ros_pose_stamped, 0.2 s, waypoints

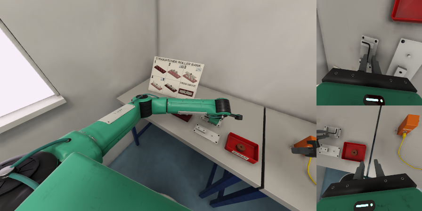R 479 -399 193, 44 4 -90, 9 -100 0, 30. L 668 -140 57, 49 -13 -86, -83 24 -50, 14. Base. Camera 132 28 579, 68 27 -68, 37 -93 0
right_pose: {position: {x: 0.4787, y: -0.3990, z: 0.1926}, orientation: {x: -0.973, y: -0.042, z: -0.227, w: 0.012}}
right_gripper: {position: 0.0297}
left_pose: {position: {x: 0.6680, y: -0.1396, z: 0.0570}, orientation: {x: -0.584, y: 0.769, z: -0.204, w: 0.160}}
left_gripper: {position: 0.0136}
base: {forward: 0.0000, left: 0.0000, turn_left: 0.000}

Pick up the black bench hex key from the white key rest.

right_pose: {position: {x: 0.4785, y: -0.3986, z: 0.1919}, orientation: {x: -0.973, y: -0.041, z: -0.228, w: 0.012}}
left_pose: {position: {x: 0.6680, y: -0.1395, z: 0.0571}, orientation: {x: -0.584, y: 0.769, z: -0.204, w: 0.161}}
base: {forward: 0.0003, left: 0.0000, turn_left: 0.001}
